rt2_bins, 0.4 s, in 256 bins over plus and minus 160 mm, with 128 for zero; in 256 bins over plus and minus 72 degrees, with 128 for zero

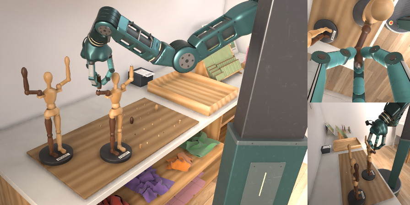R 46 549 361, 14 -4 -99, -75 -66 -8, 10, tips 0 -13 152, 11 6 152, -11 7 151. Base. Camera -921 451 785, 88 -9 -46, -7 -100 6

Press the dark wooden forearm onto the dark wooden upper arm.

0 128 128 135 128 128 128 255 128 124 130 133 131 132 123 131 132 128 128 128
